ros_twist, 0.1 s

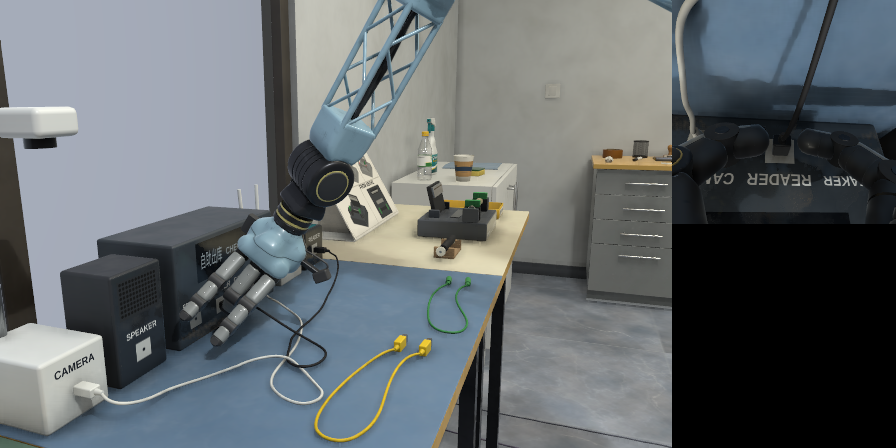R 870 -234 39, 54 -10 -84, 22 97 3, 23, tips 0 -25 158, 30 125 157, 0 22 160, -30 125 157. Camera 603 678 382, 11 -97 -21, -99 -11 -1

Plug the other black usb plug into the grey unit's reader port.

twist: {linear: {x: 0.009, y: 0.001, z: 0.008}, angular: {x: 0.08, y: 0.10, z: 0.09}}
gripper: {position: 0.022}
thumb: {thumb_x: 0.000, thumb_y: 0.000, thumb_z: 0.000}
index: {index_x: 0.000, index_y: 0.000, index_z: 0.000}
middle: {middle_x: 0.000, middle_y: 0.000, middle_z: 0.000}
ring: {ring_x: 0.000, ring_y: 0.000, ring_z: 0.000}
